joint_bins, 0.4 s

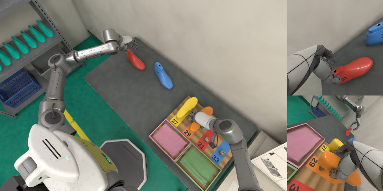R joints 101 81 -122 98 -27 43 89, 580 -285 110, 10 -1 -99, 9 100 0, 41, tips 14 21 134, 25 77 135, 7 79 135, -11 80 131. L joints 55 65 -46 98 61 -66 36, 741 364 101, 0 0 -100, -99 13 0, 45, tips 14 -20 134, 25 -82 135, 6 -82 135, -11 -82 131. Torso joints 608. Base. Camera 274 -237 978, 26 31 -91, 65 -76 -7

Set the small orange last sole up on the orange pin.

129 128 128 128 128 129 129 105 128 124 129 128 131 129 128 130 129 128 130 128 125 126 127 127 125 131 128 101 128 124 128 128 130 128 128 128 128 128 129 128 128 128 128 128
